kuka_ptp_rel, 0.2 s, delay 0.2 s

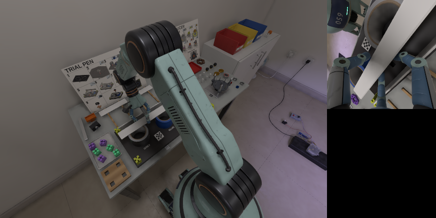R joints 1 39 92 -1 72 0, 401 -9 91, -51 0 -86, 86 -1 -51, 58, tips 0 -38 146, 31 18 146, -32 18 146. Torso joints 270. Base. Camera 30 164 710, 46 -38 -80, -63 -78 0

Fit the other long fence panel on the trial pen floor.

PTP_REL {A1 -0.10, A2 4.87, A3 -6.26, A4 -0.21, A5 8.69, A6 0.21}
GRIP(46.4)
SET_thumb({thumb_x 0.0, thumb_y 2.4, thumb_z 0.2})
SET_index({index_x -2.7, index_y -1.5, index_z 0.3})
SET_middle({middle_x 2.7, middle_y -1.6, middle_z 0.3})
